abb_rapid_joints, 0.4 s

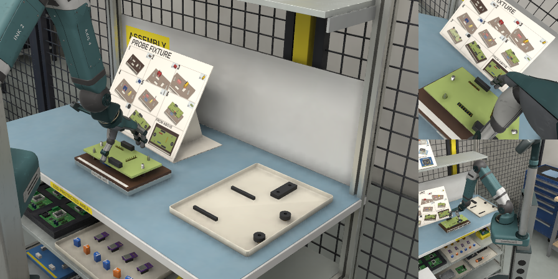R joints 30 37 128 -22 14, 489 -217 914, 8 11 -99, 76 -65 -1, 96, tips 13 -20 118, 21 115 119, 4 116 120. Torso joints 718. Base. Camera -906 -447 1608, 91 -1 -42, 0 -100 1
MoveAbsJ [29.5,36.7,128.1,-21.9,13.5], vmax, fine, tool0;
g_MoveTo 96.0;
Set_thumb [13.1,-20.4,117.7];
Set_index [21.2,115.3,118.7];
Set_middle [4.2,116.0,120.1];
Set_torso [718.1];
Set_base [0.0,0.0,0.0];

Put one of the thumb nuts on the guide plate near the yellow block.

MoveAbsJ [29.5,34.6,128.6,-20.3,13.5], vmax, fine, tool0;
Set_thumb [16.0,-21.3,117.6];
Set_index [21.2,114.3,118.7];
Set_middle [4.2,115.7,120.1];
